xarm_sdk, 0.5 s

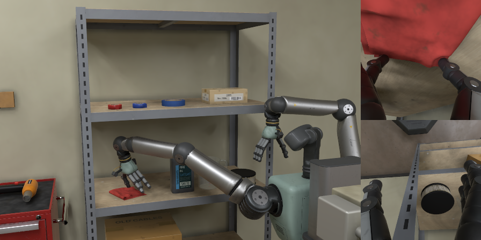R 303 35 189, 0 0 -100, 0 100 0, 126, tips 0 -75 145, 23 74 147, 0 74 147, -23 74 147. L 568 649 20, 11 -23 -97, 86 51 -2, 81, tips 0 38 146, 23 -101 131, 0 -60 147, -23 -101 130. Camera -1202 902 623, 95 -27 -15, -27 -96 -1
right.set_servo_cartesian([302.5, 35.2, 189.1, -179.9, -0.1, 179.9])
right.set_gripper_position(850)
right.move_thumb(0.0, -75.3, 145.1)
right.move_index(23.0, 73.6, 146.7)
right.move_middle(0.0, 73.6, 146.7)
right.move_ring(-23.0, 73.6, 146.7)
left.set_servo_cartesian([568.5, 649.0, 19.6, -178.8, 14.8, 120.7])
left.set_gripper_position(543)
left.move_thumb(0.0, 38.1, 145.6)
left.move_index(23.0, -101.1, 130.6)
left.move_middle(0.0, -60.1, 147.1)
left.move_ring(-23.0, -101.4, 130.3)

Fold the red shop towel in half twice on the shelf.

right.set_servo_cartesian([303.0, 35.7, 189.1, -179.9, -0.1, 179.9])
left.set_servo_cartesian([567.7, 648.5, 13.1, -177.6, 14.7, 121.0])
left.set_gripper_position(612)
left.move_thumb(0.0, 40.1, 143.5)
left.move_index(23.0, -103.6, 128.0)
left.move_middle(0.0, -69.0, 146.1)
left.move_ring(-23.0, -103.8, 127.8)
